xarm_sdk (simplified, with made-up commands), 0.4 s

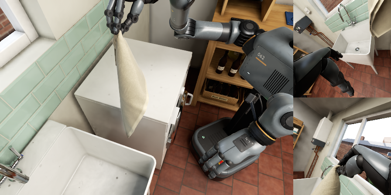R 723 -142 547, 63 36 -69, 74 -1 67, 0, tips 17 36 124, 24 52 125, 6 49 124, -14 42 56. L 553 208 268, 0 0 -100, -100 0 0, 96, tips 17 13 122, 29 -106 123, 6 -107 125, -18 -107 121. Camera 832 294 825, -24 -56 -80, -91 42 -2
right.set_servo_cartesian([722.9, -142.1, 547.1, 135.8, -16.0, 104.1])
right.set_gripper_position(0)
right.move_thumb(17.2, 36.0, 124.3)
right.move_index(23.9, 52.1, 125.4)
right.move_middle(5.6, 49.2, 124.2)
right.move_ring(-13.5, 42.4, 56.2)
left.set_servo_cartesian([553.2, 207.6, 268.2, 180.0, 0.0, -90.0])
left.set_gripper_position(850)
left.move_thumb(16.9, 12.7, 122.0)
left.move_index(29.1, -106.0, 123.5)
left.move_middle(5.6, -106.9, 124.6)
left.move_ring(-18.0, -107.0, 121.0)

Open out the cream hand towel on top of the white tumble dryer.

right.set_servo_cartesian([722.3, -141.6, 552.9, 135.4, -14.9, 105.1])
right.move_thumb(20.5, 69.0, 108.9)
right.move_index(21.9, 31.7, 116.3)
right.move_middle(5.6, 36.2, 116.0)
right.move_ring(-13.4, 42.1, 56.9)
left.set_servo_cartesian([553.2, 207.5, 268.3, 180.0, 0.0, -89.9])
